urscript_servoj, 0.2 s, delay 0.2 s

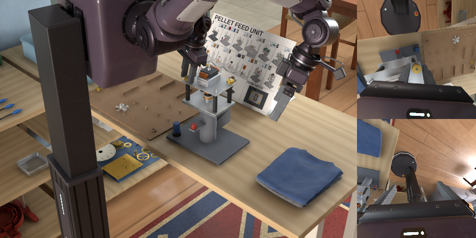R joints -1 135 -16 114 -76 52 153, 269 -439 1209, -36 17 -92, -73 -67 16, 110. L joints 104 17 -119 113 -71 9 0, 356 86 1024, -10 16 -98, 4 99 16, 32. Torso joints 876. Base. Camera -538 -1252 1914, 45 70 -55, 84 -55 -1
servoj([-0.0173, 2.3601, -0.2845, 1.9884, -1.3310, 0.9008, 2.6669]) # right
rq_move(0) # right
servoj([1.8140, 0.2959, -2.0848, 1.9660, -1.2316, 0.1547, 0.0082]) # left
rq_move(182) # left
set_torso([0.876])
set_base([0.000, 0.000, 0.0000])

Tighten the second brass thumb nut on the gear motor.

servoj([-0.0202, 2.3613, -0.2798, 1.9876, -1.3321, 0.9029, 2.6685]) # right
servoj([1.7966, 0.3013, -2.0716, 1.9557, -1.2544, 0.1399, 0.8379]) # left
set_base([0.000, 0.000, 0.0002])
